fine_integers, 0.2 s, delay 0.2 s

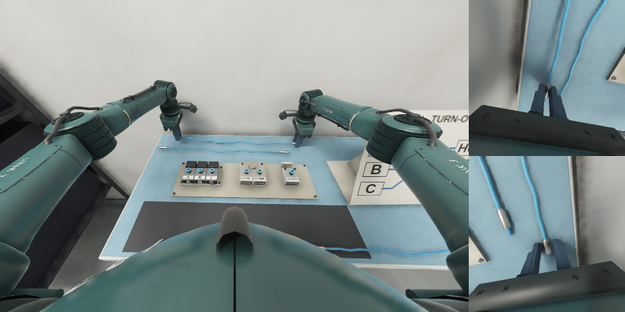R 628 -281 13, 0 -5 -100, 100 -1 1, 25. L 637 250 39, 0 5 -100, -100 1 0, 10. Base. Head 0 48. Camera 108 0 497, 67 0 -74, 0 -100 0
62794,-28107,1260,22069,21797,-501,2549,63698,25039,3922,-21880,22059,585,1035,0,0,0,15,8377

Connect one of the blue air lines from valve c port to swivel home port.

62810,-28116,1259,22067,21791,-492,0,63697,25041,3926,-21882,22059,584,0,0,11,5,19,8377
